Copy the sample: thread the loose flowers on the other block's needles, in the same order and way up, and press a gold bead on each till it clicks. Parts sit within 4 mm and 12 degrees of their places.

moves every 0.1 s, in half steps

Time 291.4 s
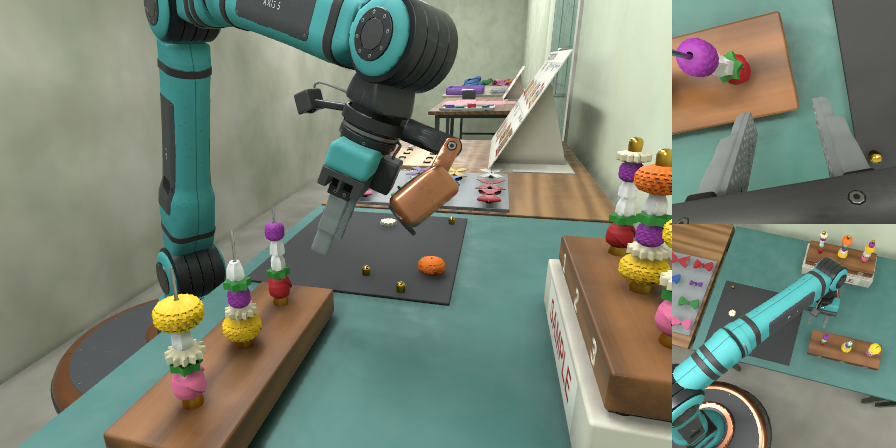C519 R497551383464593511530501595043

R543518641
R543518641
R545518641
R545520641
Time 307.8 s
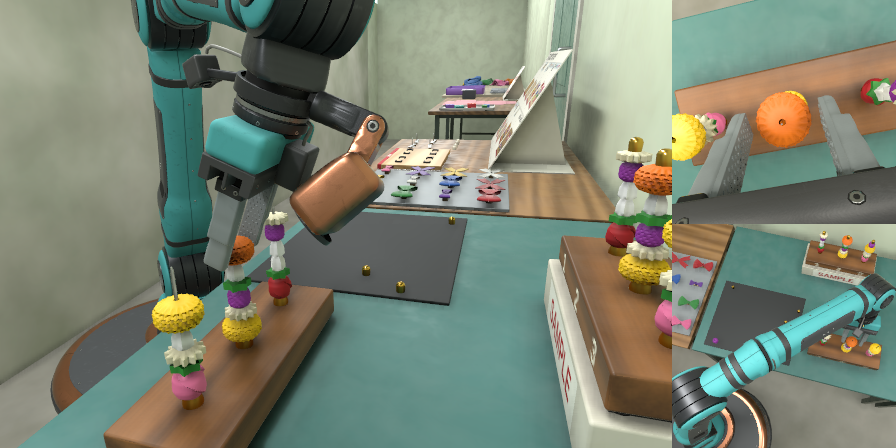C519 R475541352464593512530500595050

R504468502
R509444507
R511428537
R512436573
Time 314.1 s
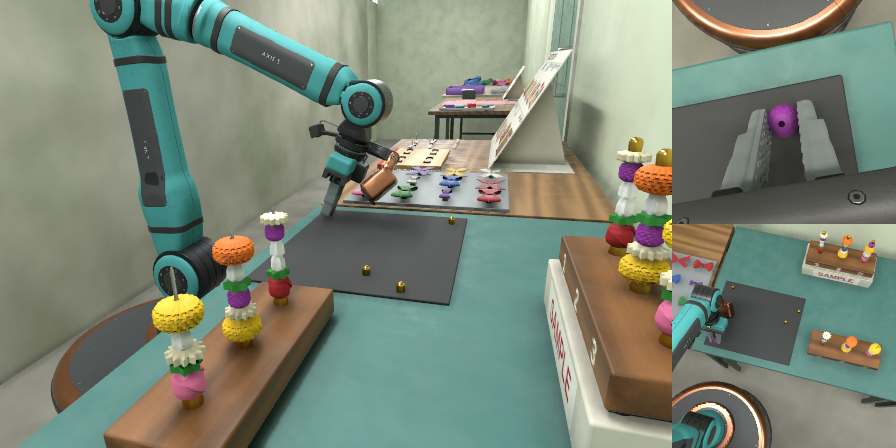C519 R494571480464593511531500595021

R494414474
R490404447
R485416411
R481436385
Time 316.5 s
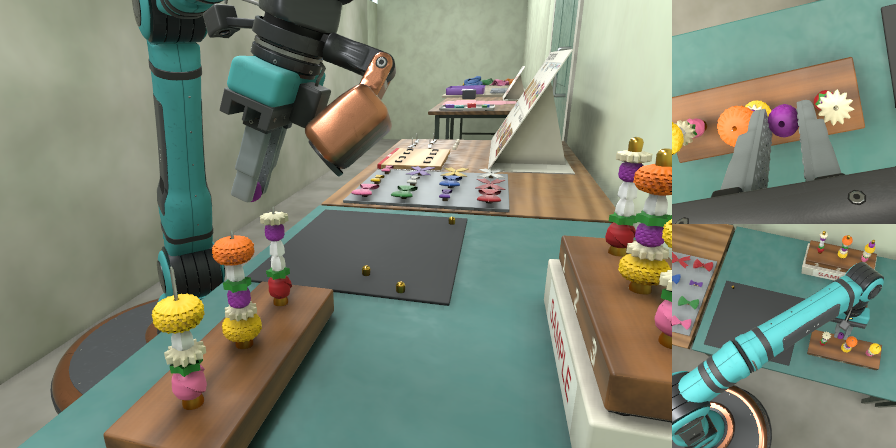C519 R477530361465593512531500595021

R475496359
R478500367
R481500387
R486500415
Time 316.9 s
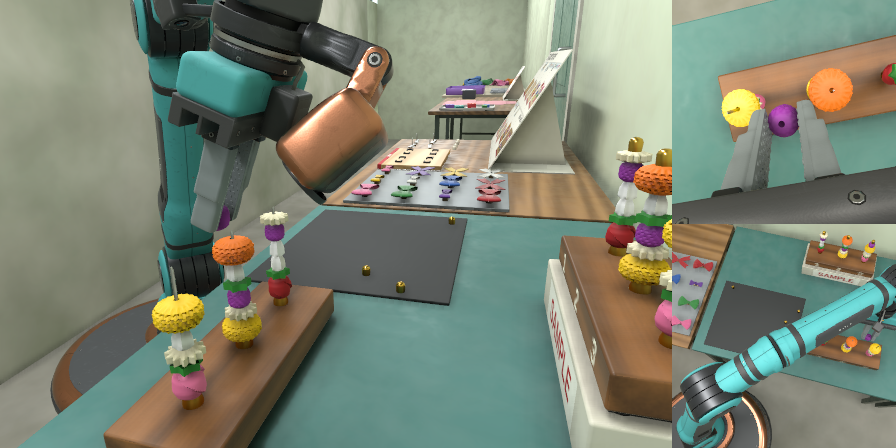C519 R474530339464593512531500595021

R488498447
hold
R497496490
R498496498
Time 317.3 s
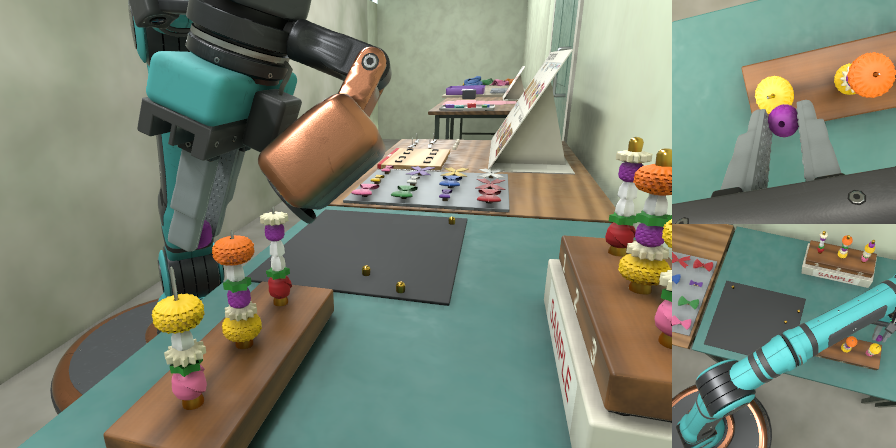C519 R473530333464593511530500595021

hold
hold
R498498502
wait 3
R498496504
hold
hold
R486498499
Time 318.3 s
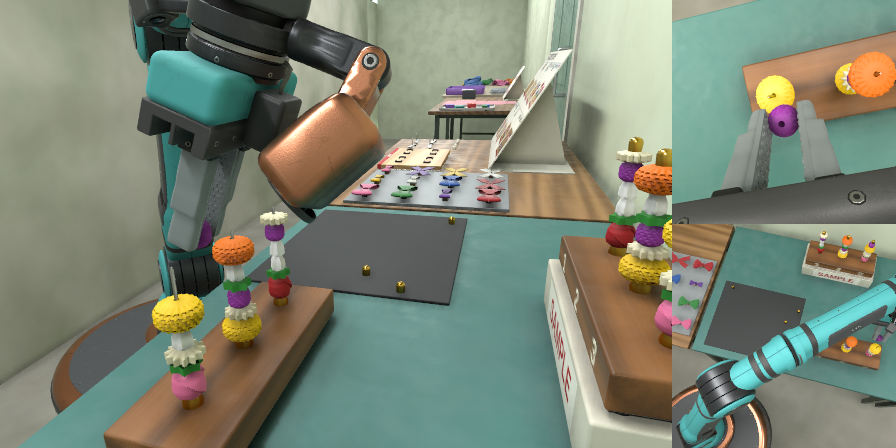C519 R473530333464593511530500595021

R476500496
R467504494
R467506494
R476506498
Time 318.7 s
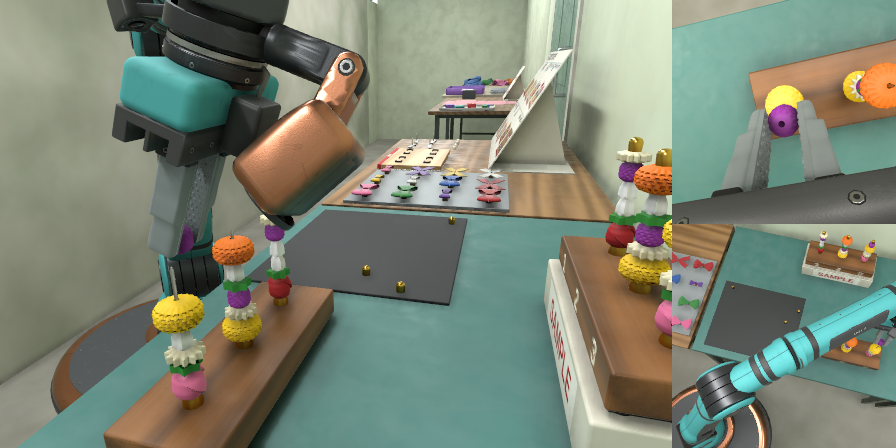C519 R469531331464593511531500595021

R486506499
R494508500
R498512502
R498522502
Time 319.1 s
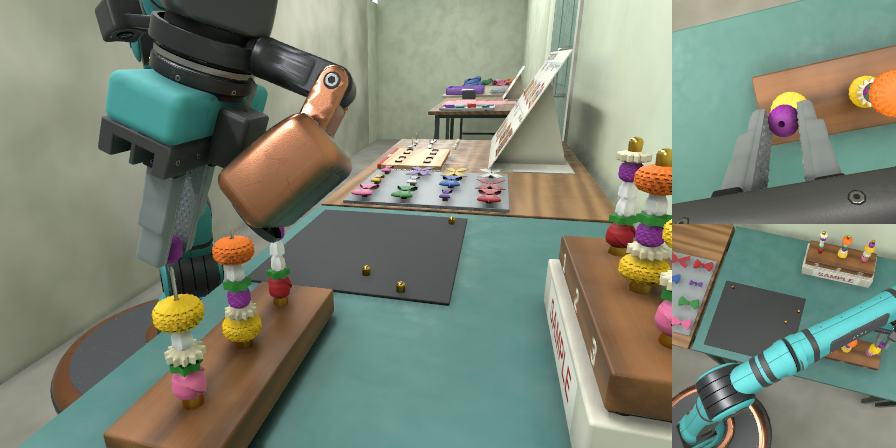C519 R467533331464593511531500595021

R498530502
R498532502
R498530502
R498522502
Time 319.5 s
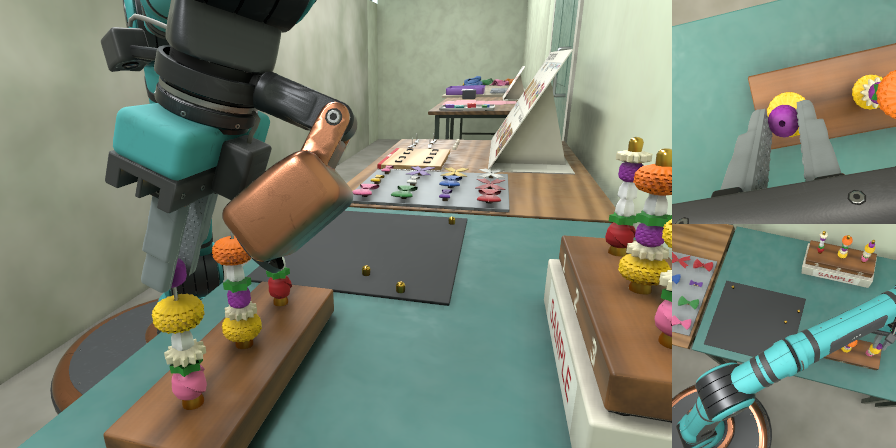C519 R467538331464593511530500595021

R498512502500500500514
R498504502500500500512
hold
hold
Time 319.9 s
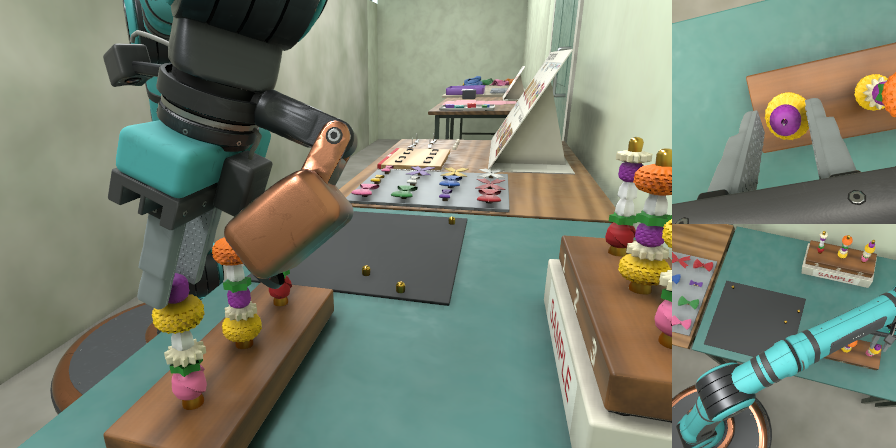C519 R467540331464593511531500595032

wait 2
R522490494
R550486492
R583488506
R601500532
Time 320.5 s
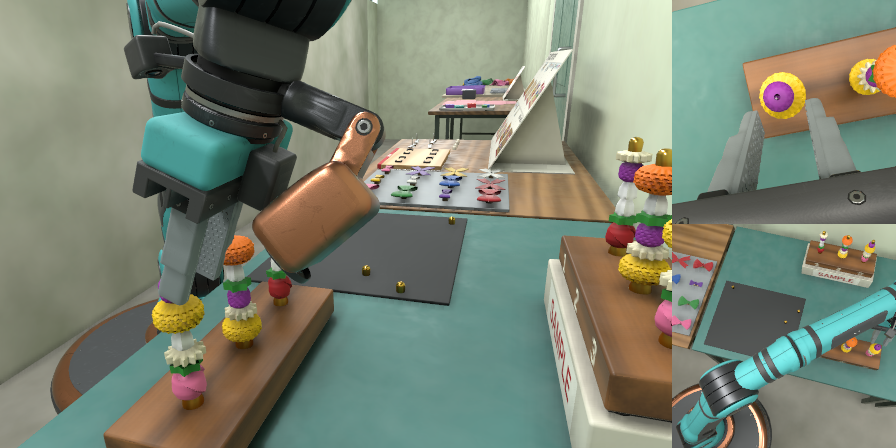C519 R474539330464593511531500595032

R597514569
R587528596500500498491
R575538613
R571542617
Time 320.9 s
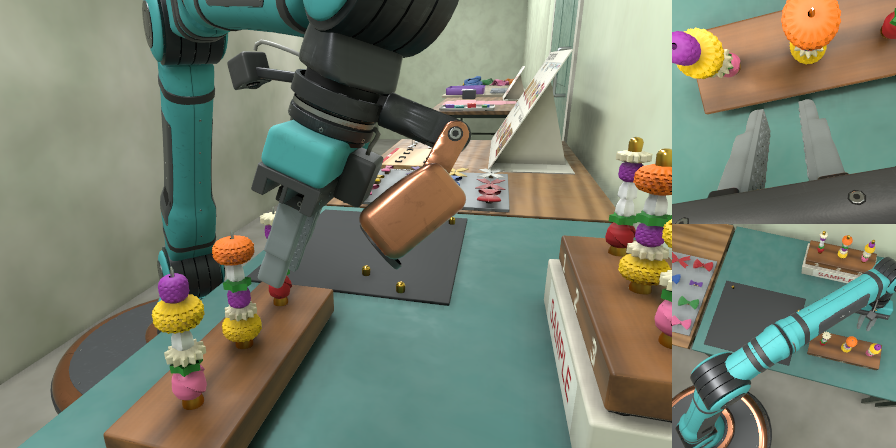C519 R488542342464593511530500595023

R569544619
R571544619
R569544621
R569546621
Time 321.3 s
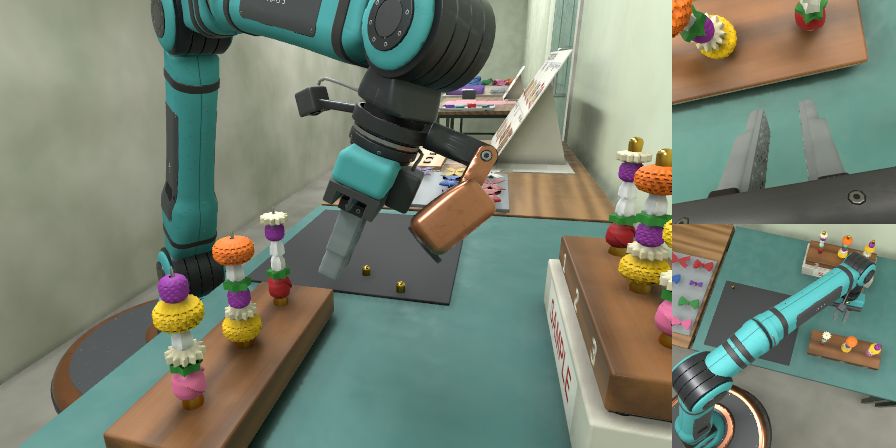C519 R500550361464593511530500595023

R569544621
R569544619
R569544615
R564540609
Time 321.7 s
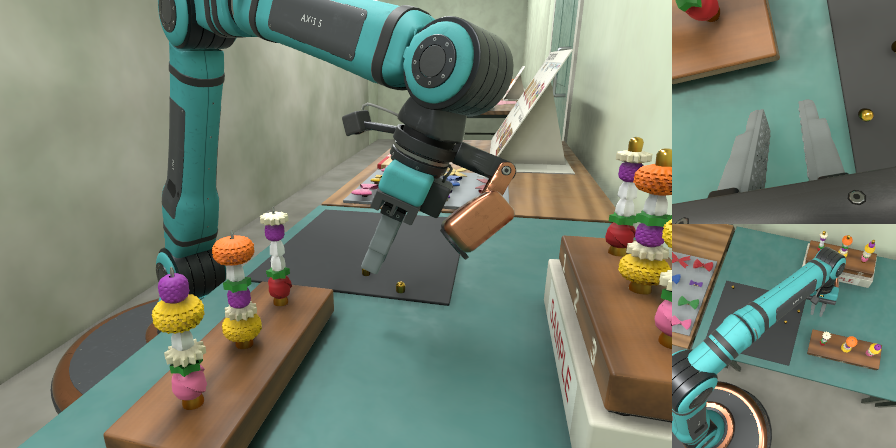C519 R511558380464593511530501595023

R553534594
R542526573
R526514546
R514506527
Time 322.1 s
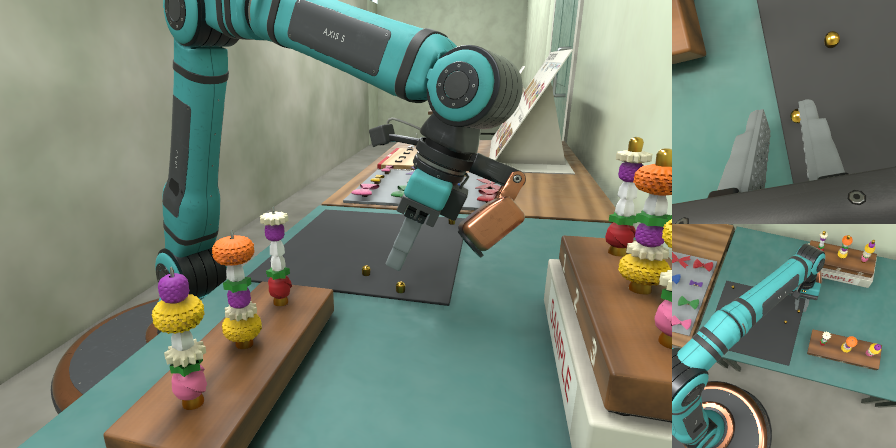C519 R519563393464593511530500595023

hold
R500498506
hold
hold
R500510500
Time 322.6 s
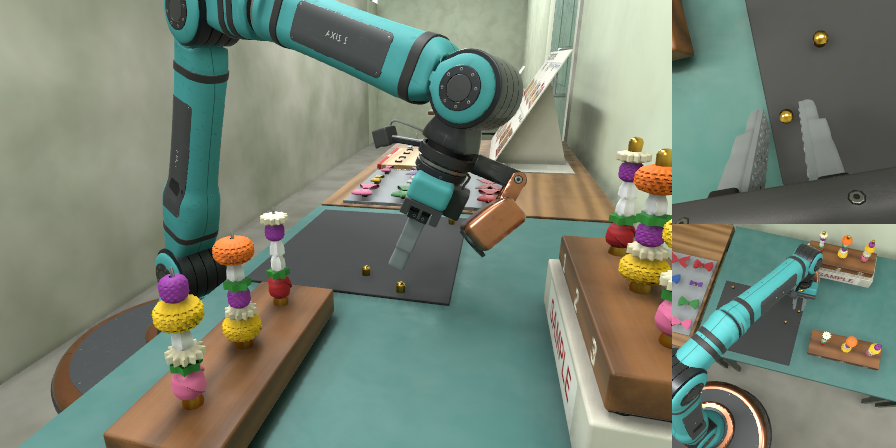C519 R519563394464593511530500595023

R500524498
R500534498
R500536500
R498532502
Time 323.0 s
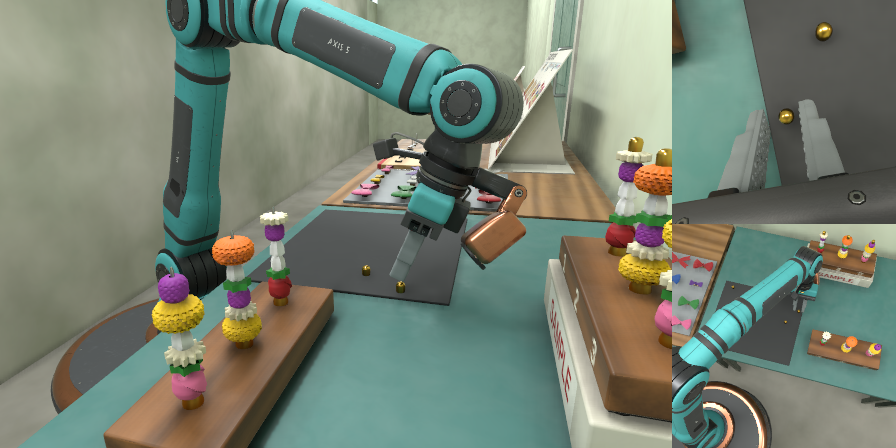C519 R520568394464593511530500595023

R500526502500500500497
R500518502500500500496
R500510502
R498504502500500500497
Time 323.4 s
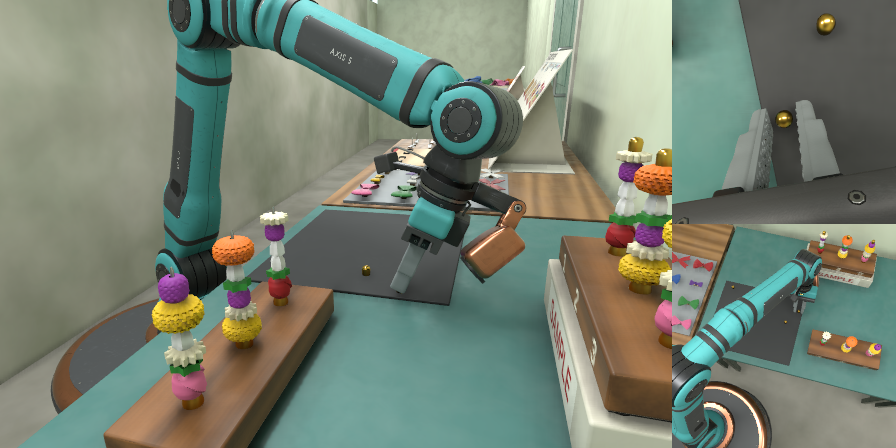C519 R520572394464593512531500595019

hold
R498498502500500500497
hold
R498498502500500500497
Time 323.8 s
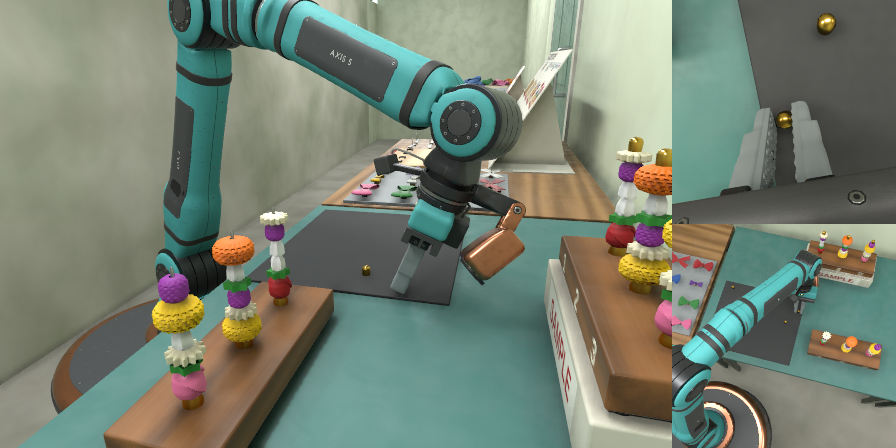C519 R520572394464593512531500595013

hold
hold
hold
R498468502498500500494
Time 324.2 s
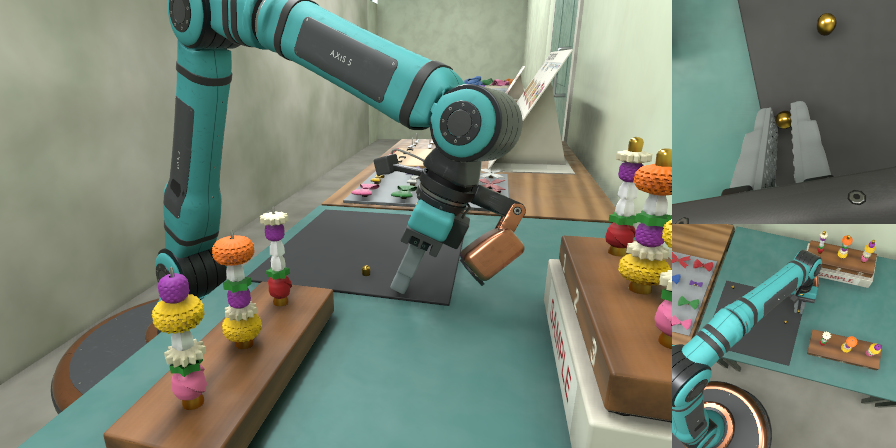C519 R520572394464593512531500595012

R496436500
R485398493
R469376484
R448370474
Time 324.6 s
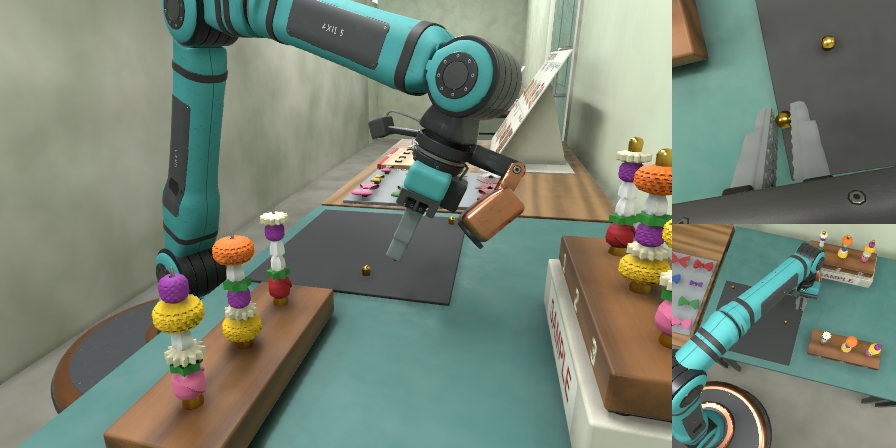C519 R517557392464593511531500595012

R429372463
R414382456
R406390451
R396408446
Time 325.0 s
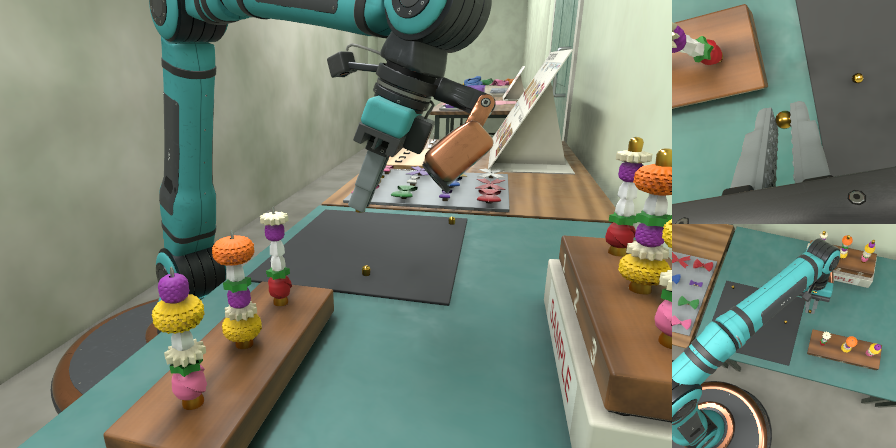C519 R504539385465593511531500595012

R393428444
R402456449
R421476460
R448492474
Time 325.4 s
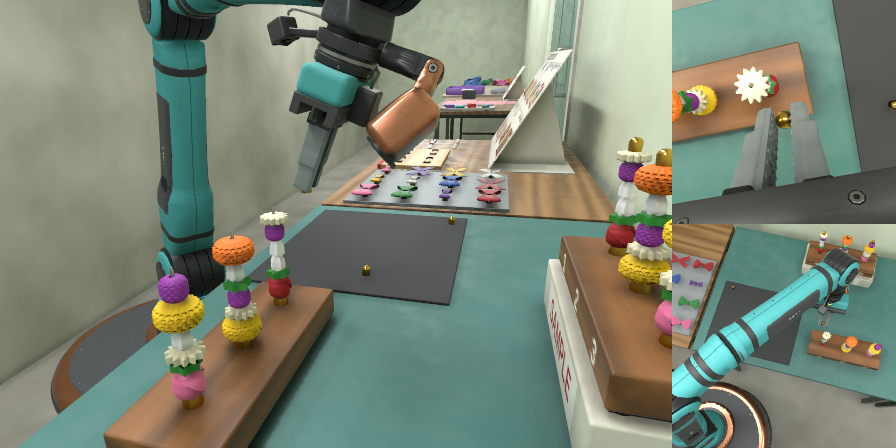C519 R490532377465593511531500595012

R471496486
R486498495500500500500
hold
hold
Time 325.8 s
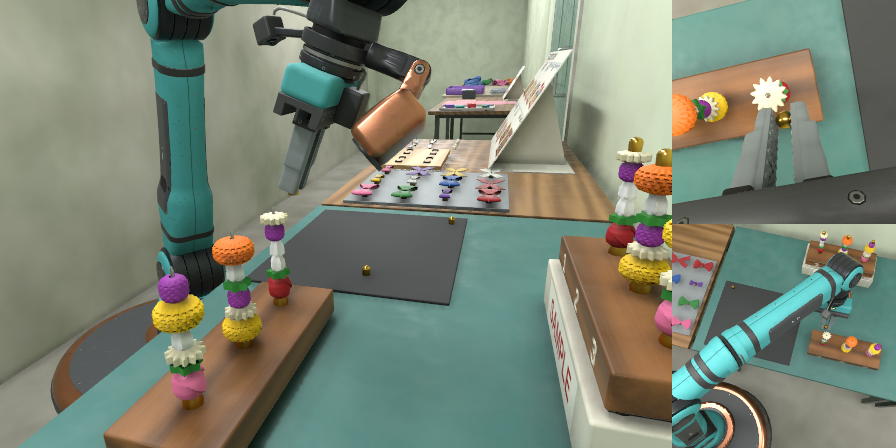C519 R487532375464593511531500595012

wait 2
R488498499
R476500496
R467502494
R468506496
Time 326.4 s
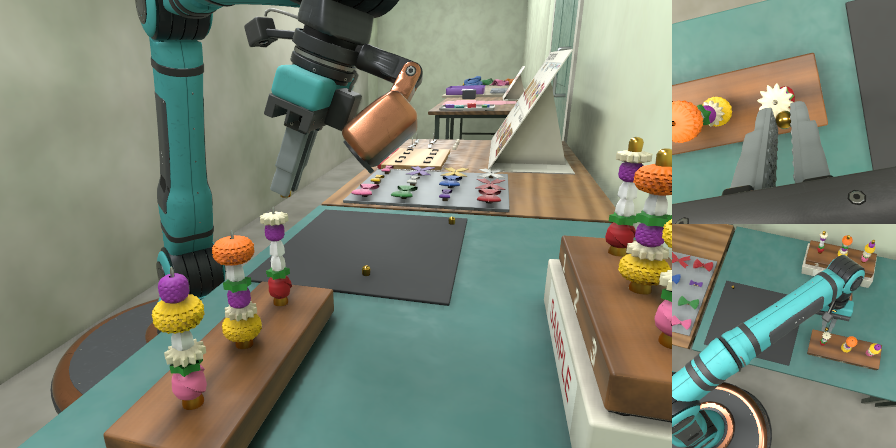C519 R485532375465593512531500595012

R476506498
R486508499
R492510501
R496512502
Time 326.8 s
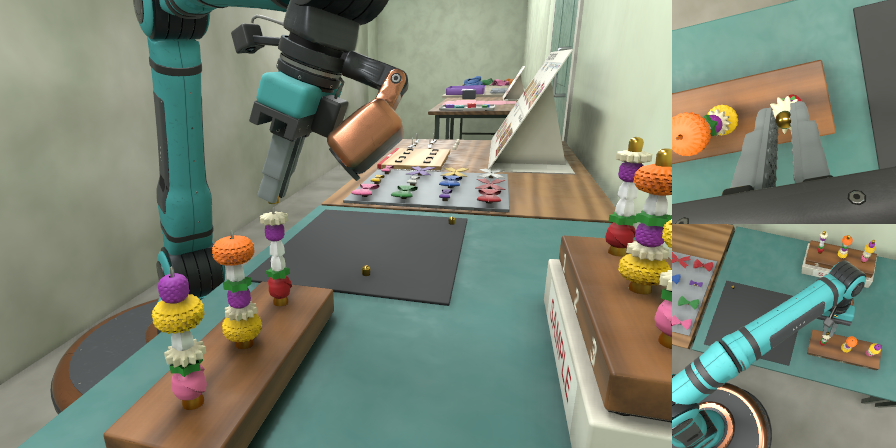C519 R482534374464593511531500595012

R498512502
R498510502
R498512502
R498512502
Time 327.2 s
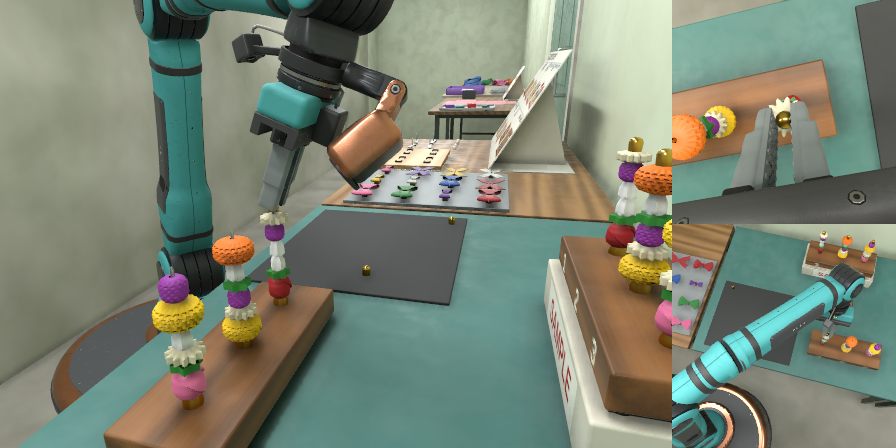C519 R482536374464593511531500595012

R498510502
R500510502
hold
hold
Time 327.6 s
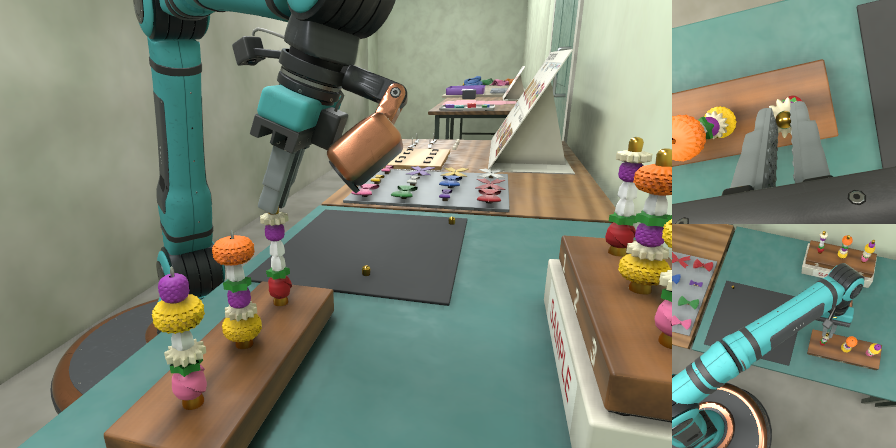C519 R482537374464593511531501595012

R498502502
R498496502
hold
hold
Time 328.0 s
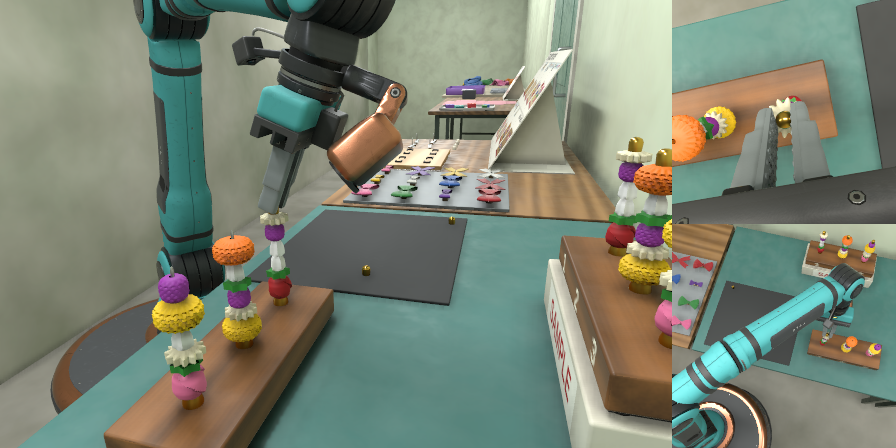C519 R482537374464593511531500595012

hold
R498494502500500500514
R498494502500500500512
hold
hold
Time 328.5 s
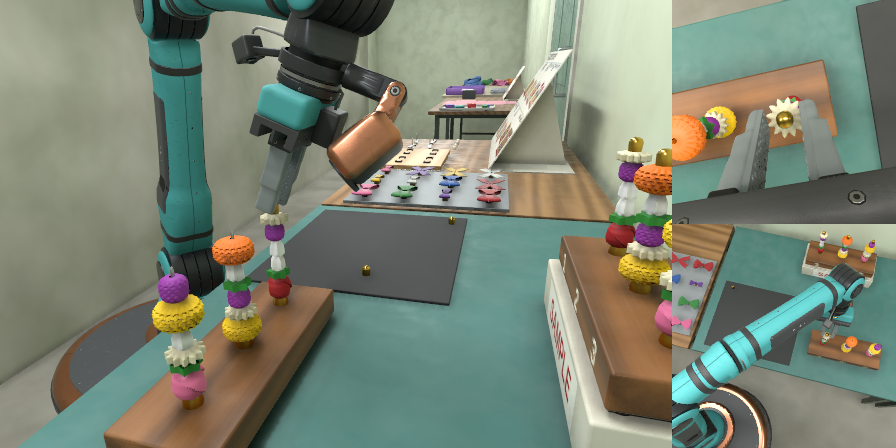C519 R482536374464593511531500595024

R506486506
R517464509
R534468526
R550502552
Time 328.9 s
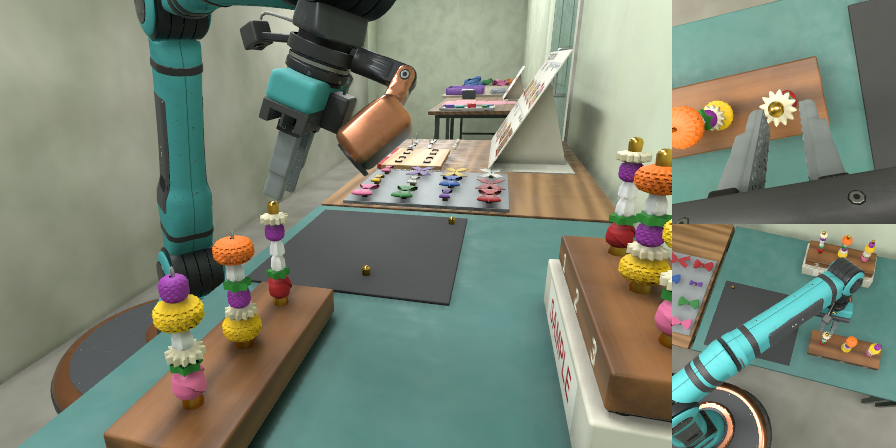C519 R485533376464593511531500595024

R562544578
R567576593
R568586597
R566592597
